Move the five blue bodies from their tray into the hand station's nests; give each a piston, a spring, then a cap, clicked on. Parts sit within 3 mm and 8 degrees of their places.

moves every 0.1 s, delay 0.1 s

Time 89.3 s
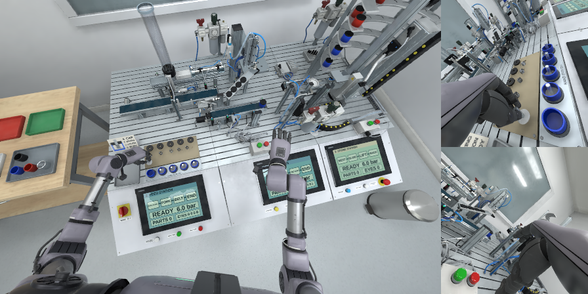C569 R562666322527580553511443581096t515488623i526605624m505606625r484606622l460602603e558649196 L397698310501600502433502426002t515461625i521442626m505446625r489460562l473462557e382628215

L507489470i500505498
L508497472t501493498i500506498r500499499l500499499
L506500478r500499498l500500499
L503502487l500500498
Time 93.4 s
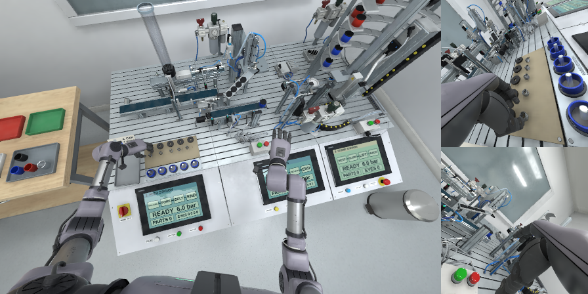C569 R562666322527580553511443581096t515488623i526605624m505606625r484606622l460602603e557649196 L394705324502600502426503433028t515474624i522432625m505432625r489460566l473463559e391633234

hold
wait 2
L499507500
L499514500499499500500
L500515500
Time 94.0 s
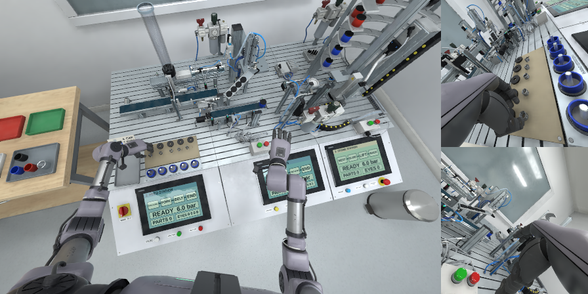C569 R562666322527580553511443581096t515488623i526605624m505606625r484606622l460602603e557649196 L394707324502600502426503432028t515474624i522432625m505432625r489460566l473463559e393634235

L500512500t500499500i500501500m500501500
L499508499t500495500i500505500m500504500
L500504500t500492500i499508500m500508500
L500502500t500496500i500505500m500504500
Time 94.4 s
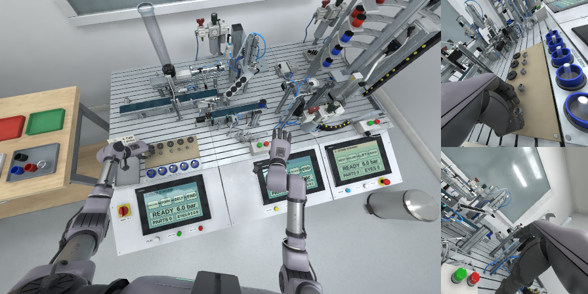C569 R562666322527580553511443581096t515488623i526605624m505606625r484606622l460602603e557649196 L394712324502600501427502432022t515471624i522435625m505434625r489460566l473463559e395634237

L500501500t500497500i500505500m500504500
Lt500497500i500501500m500504500
Lt500501500m500501500
Lt501496499i500502499r500500499l500500499
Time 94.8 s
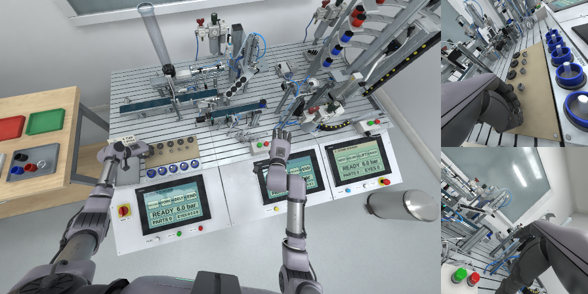C569 R562666322527580553511443581096t515488623i526605624m505606625r484606622l460602603e557649196 L394712324502600501427502432014t515468624i522439626m505440625r489460566l473463559e395634237

Lt501496499r500500497l500500498
L500499500i500503499m500502499l500500497
L500493500r500500497
L500485499r500499498l500499498
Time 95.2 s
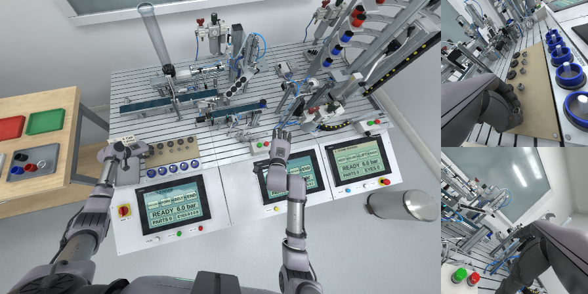C569 R562666322527580553511443581096t515488623i526605624m505606625r484606622l460602603e557649196 L394712324502600501427502432013t515468624i522440625m505439625r489460563l473463557e394634236

L501477495t500496499
L502472488r500500499l500499499
L506475473t500495499r500500499
L509482461i500503499r500500498l500500499
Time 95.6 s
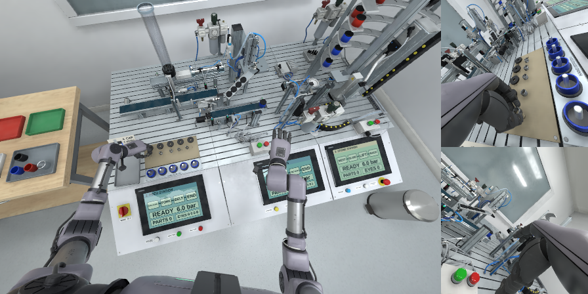C569 R562666322527580553511443581096t515488623i526605624m505606625r484606622l460602603e558649196 L395701320501600502427502432013t515468624i522440625m505439625r489459561l473461555e386631225

L511491457t501494498i500504499m500503499r500499498l500499498
L510497460r500499498
L508501468t501494498l500499498
L506502477r500500499
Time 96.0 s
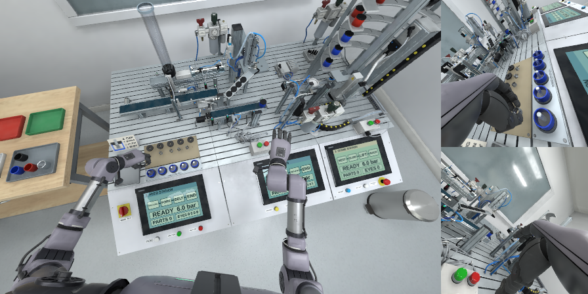C569 R562666322527580553511443581096t515488623i526605624m505606625r484606622l460602603e558649196 L399698302501600501427502432012t515467624i522440625m505440625r488458558l472460553e377623210

L504501485
L502501492
L501501497
L500501499
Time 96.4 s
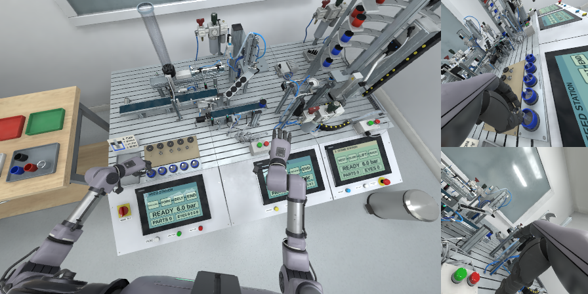C569 R562666322527580553511443581096t515488623i526605624m505606625r484606622l460602603e558649196 L400698297502600502427502432012t515467624i522440625m505440625r488458558l472460552e375621206

hold
hold
hold
hold
L500503500
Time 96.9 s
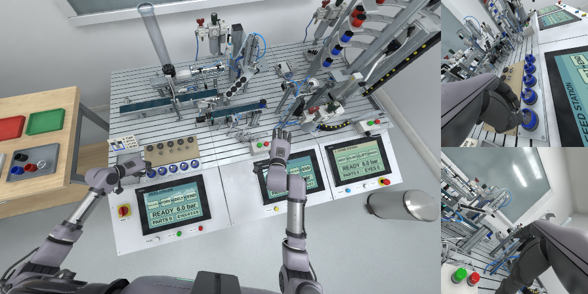C569 R562666322527580553511443581096t515488623i526605624m505606625r484606622l460602603e557649196 L400699297502600501427502432012t515467624i522440625m505440625r488458558l472460552e375621206

L501505499
L501507499
L501508500
L500510500
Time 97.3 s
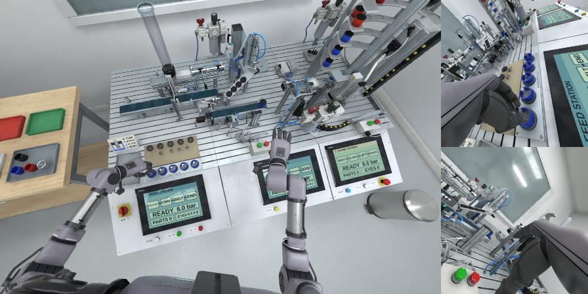C569 R562666322527580553511443581096t515488623i526605624m505606625r484606622l460602603e557649196 L401701296502600501427502432012t515467624i522440625m505440625r488458558l472460552e378623206

L500512500t500495499i500503499m500502499
L500511500t500498500i500501500m500501500
L500509500t500501500i500499500m500499500
L500505501
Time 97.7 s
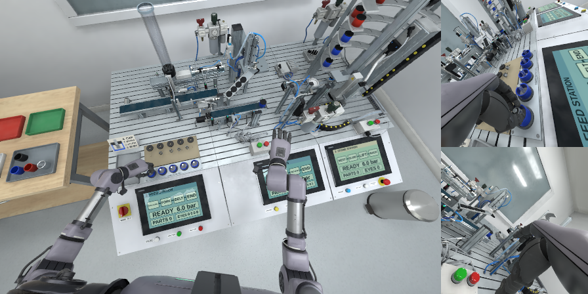C569 R562666322527580553511443581096t515488623i526605624m505606625r484606622l460602603e557649196 L401706296502600501427502432014t515468624i522440625m505439625r488458558l472460552e381627207

Lt500501500i500499500m500499500
Lt500501500i500499500m500499500
Lt500503500i500497500m500497500
Lt500504500m500497500
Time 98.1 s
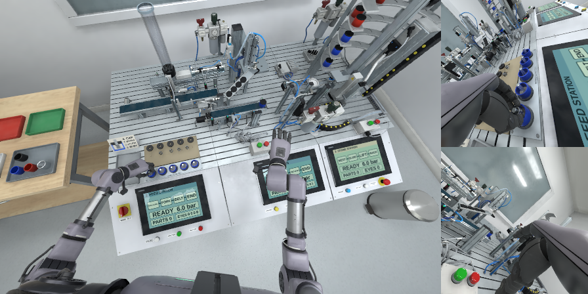C569 R562666322527580553511443581096t515488623i526605624m505606625r484606622l460602603e557649196 L401706297502600501427502432017t515469624i522438625m505437625r488458558l472460552e381627207

hold
L500500499t500503500i500499500
Lt500501500i500498500m500499500r500501503l500501502
L500498500t500501500i500496500m500497500r500501504l500501504
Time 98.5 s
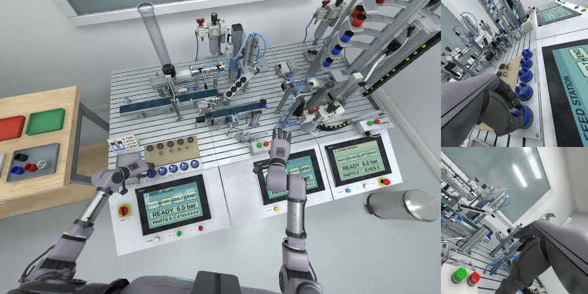C569 R562666322527580553511443581096t515488623i526605624m505606625r484606622l460602603e557649196 L401706296502600501427502432023t515473624i522435625m505435625r488459559l472461553e381627207

L500492500t500501500r500501505l500501504
L501486503t500502500r500501504l500501504
L502484508i500499500m500499500r500501504l500501503
L505485517
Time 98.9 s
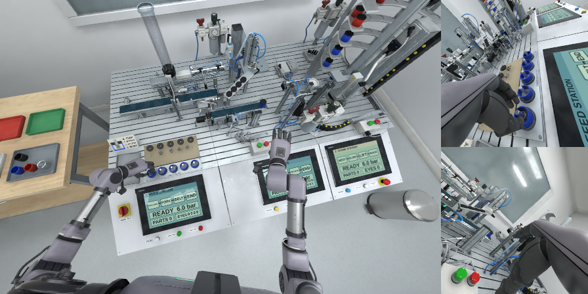C569 R562666322527580553511443581096t515488623i526605624m505606625r484606622l460602603e558649196 L401702297502600501427502432027t515474624i522432625m505432625r489460564l473462558e379625206

L508491529l500500501
L511497539l500500501
L512500542
L512502540
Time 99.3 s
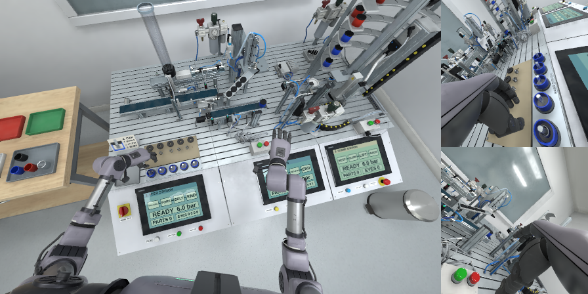C569 R562666322527580553511443581096t515488623i526605624m505606625r484606622l460602603e557649196 L405699313502600501427503432028t515475624i522432625m505432625r489460566l473462559e388633219

L510505535
L508508530
L506510521
L504511512
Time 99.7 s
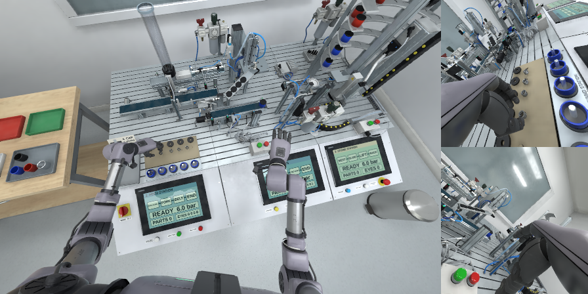C569 R562666322527580553511443581096t515488623i526605624m505606625r484606622l460602603e557649196 L409703326502600501427503432028t515475624i522432625m505432625r489460566l473462559e399638233

L501509504
L500506501
hold
hold
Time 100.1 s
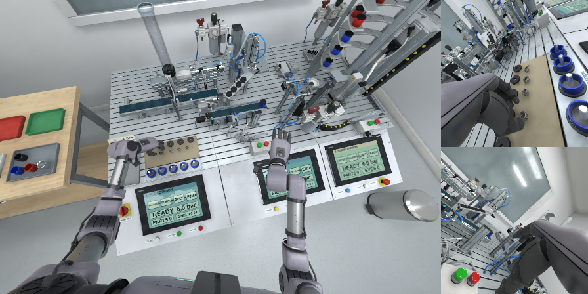C569 R562666322527580553511443581096t515488623i526605624m505606625r484606622l460602603e557649196 L409705327502600501427502432028t515475624i522432625m505432625r489460566l473462559e401638235

L500500500
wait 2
L500507500
L499514500501501500500
L500514500
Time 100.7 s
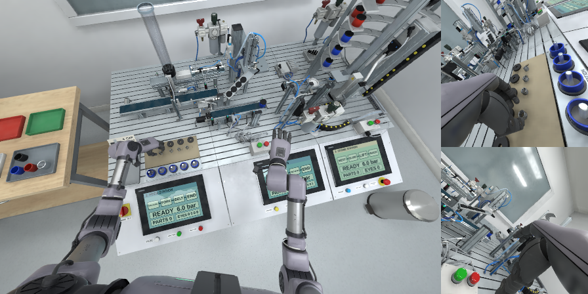C569 R562666322527580553511443581096t515488623i526605624m505606625r484606622l460602603e558649196 L409708327502600502426503432028t515475624i522432625m505432625r489460566l473462559e402639236

L500511500i500501500m500501500
L500507500t500496500i500505500m500505500
L499505500t500493500i499508500m500508500
Lt500491500i500505500m500505500
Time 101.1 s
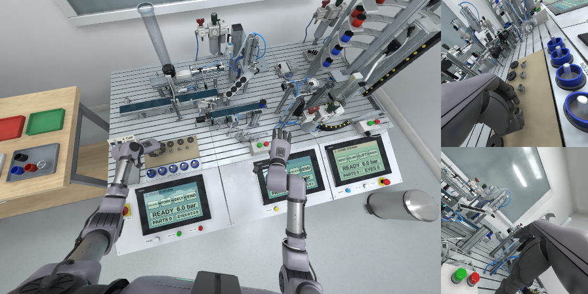C569 R562666322527580553511443581096t515488623i526605624m505606625r484606622l460602603e557649196 L409712327502600502426503433020t515471624i522436625m505436625r489460566l473462559e404639237

L500501500t500497500i500505500m500505500
hold
Lt500498499i500502499m500502499
Lt501494498i500502499m500502499r500500497l500500497
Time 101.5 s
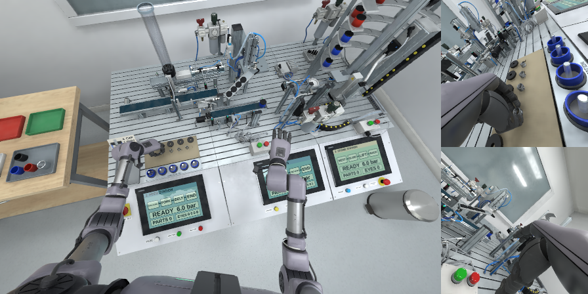C569 R562666322527580553511443581096t515488623i526605624m505606625r484606622l460602603e557649196 L409712327502600502426503433014t515469624i522440625m505440625r489460566l473462559e404639237

Lm500501499
L500499500t501494499i500503499m500502499r500500497
L500493500i500504499m500503499r500500497l500500498
L500485499t500496499i500503499l500500498
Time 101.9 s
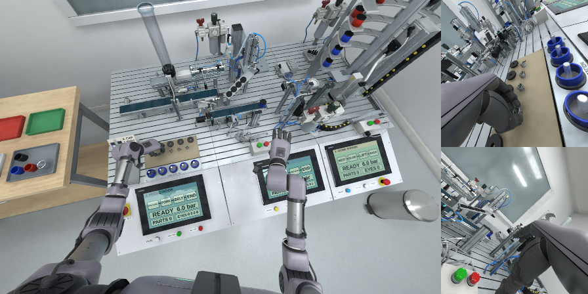C569 R562666322527580553511443581096t515488623i526605624m505606625r484606622l460602603e557649196 L409711327502600502426503433013t515467624i522440625m505440625r489460562l473462556e403639236

L501476494t500497499m500502499r500499498l500500498
L503471487l500499498
L506476473t501496499r500499499
L509483461t501495499r500499499
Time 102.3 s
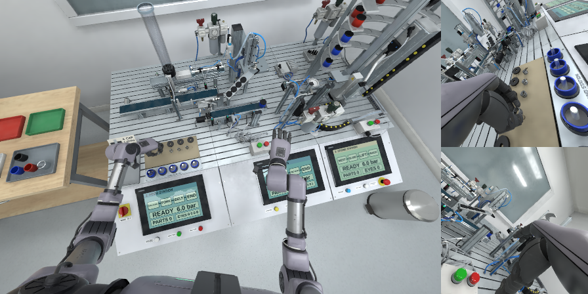C569 R562666322527580553511443581096t515488623i526605624m505606625r484606622l460602603e558649196 L411700321501600502426503433013t515468624i522440625m505440625r488459560l473461554e397638226

L510492457t501494499r500499499
L510498460r500499498l500499499
L508501468m500503499
L505501477i500503499
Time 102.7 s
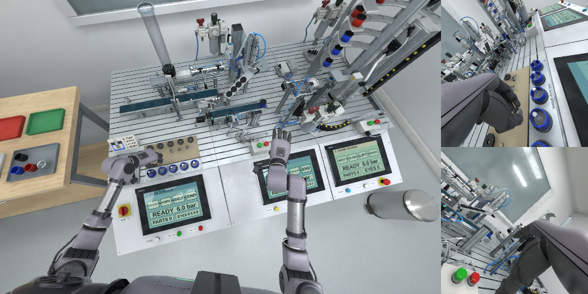C569 R562666322527580553511443581096t515488623i526605624m505606625r484606622l460602603e558649196 L415698304502600502426503432013t515468624i522440625m505440625r488458558l472460553e390634210

L503501486t500495499m500502500
L502502492i500503500
hold
L500501499m500503499r500500501
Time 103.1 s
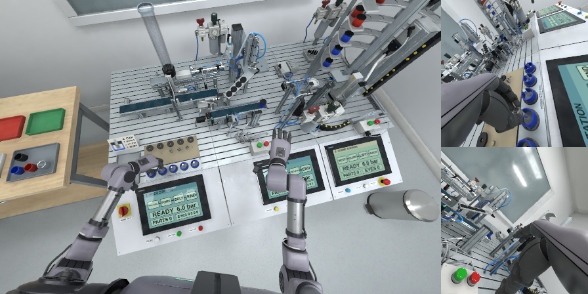C569 R562666322527580553511443581096t515488623i526605624m505606625r484606622l460602603e558649196 L415699300502600502426503433013t515467624i522440626m505440626r488458558l472460553e389633206

hold
hold
hold
L501502500
L502504500
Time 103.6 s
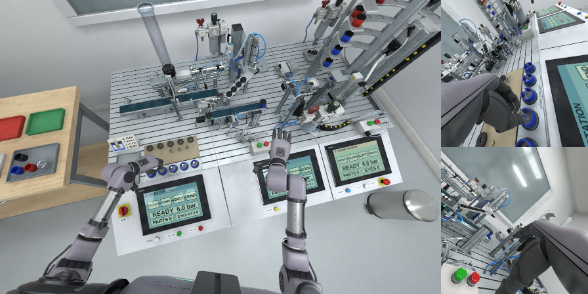C569 R562666322527580553511443581096t515488623i526605624m505606625r484606622l460602603e557649196 L415699300502600502426503433013t515468624i522440626m505440625r488458558l472460553e389633206

L501506500
L500508500
L500511500
L500513500t501496499i500502499m500502499
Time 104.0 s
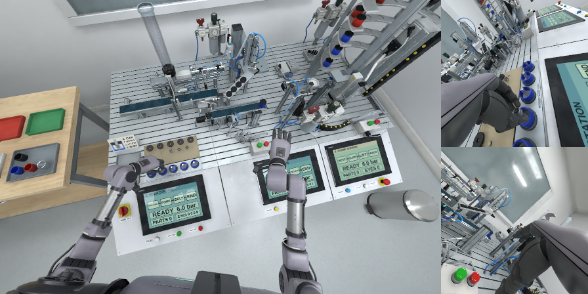C569 R562666322527580553511443581096t515488623i526605624m505606625r484606622l460602603e557649196 L416703300502600502426503433013t515468624i522440626m505440625r488458558l472460553e392635206

L500511500t500499500i500501500m500501500
L500508500t500501500i500499500m500499500
hold
L500502500t500501500i500499500m500499500
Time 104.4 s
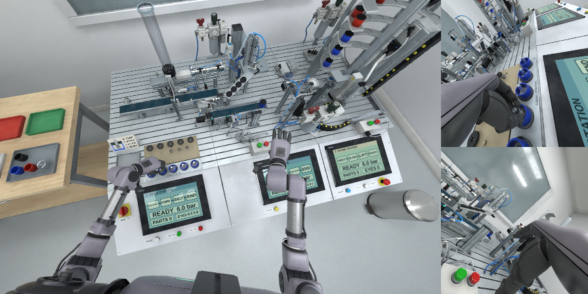C569 R562666322527580553511443581096t515488623i526605624m505606625r484606622l460602603e557649196 L416706300502600502426503433015t514469624i522439626m505439626r488458558l472460553e394637207

L500501500t500501500i500499500m500499500
Lt500503500i500497500m500497500
Lt500506500i501494500m500495500r500501502l500501502
Lt500506500i500495500r500501505l500501504
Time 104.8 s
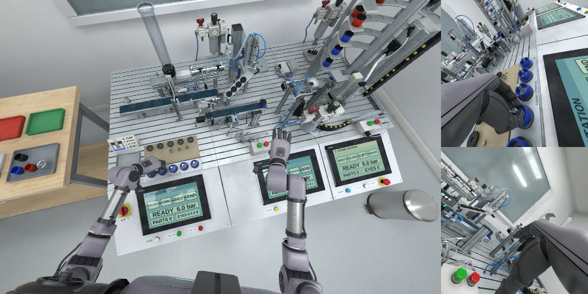C569 R562666322527580553511443581096t515488623i526605624m505606625r484606622l460602603e557649196 L416706300502600502426503433021t515472624i522436626m505436626r488458559l472461553e394637207

Lt500502500i500498500r500501505l500501504
L500498500i500499500m500498500r500501504l500501504
L500493500t501500500i500498500m500497500r500501503
L500487502l500501502
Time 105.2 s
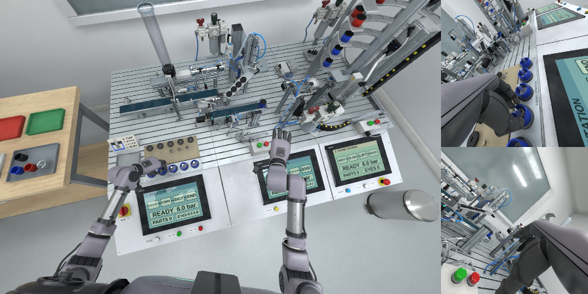C569 R562666322527580553511443581096t515488623i526605624m505606625r484606622l460602603e558649196 L416705300502600502426503433027t515474624i522432626m505433626r489460565l473462558e393636207

L501484507
L504484516
L508490528
L511496538
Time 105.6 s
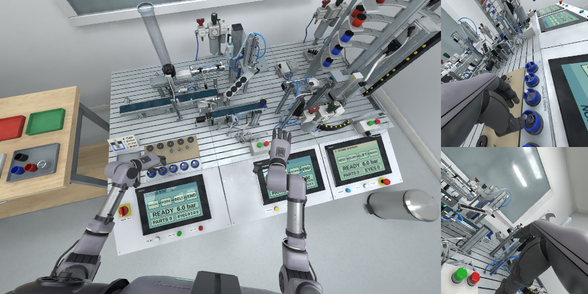C569 R562666322527580553511443581096t515488623i526605624m505606625r484606622l460602603e557649196 L417699307502600502426503433028t515475624i522431626m505431626r489460566l473463559e395637212

L513500543500499500500
L512502540
L511505535
L509507530
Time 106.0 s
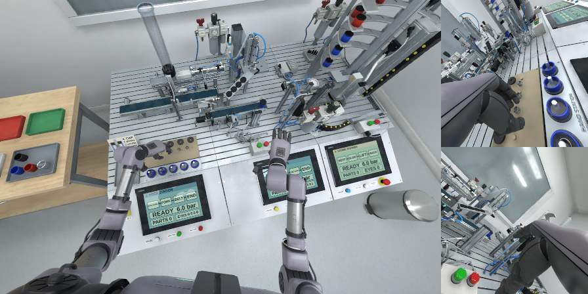C569 R562666322527580553511443581096t515488623i526605624m505606625r484606622l460602603e557649196 L423700324502600502427503432028t515475624i522431626m505431626r489460566l473463559e407642229

L506510521
L504511512
L501510505
L500506502
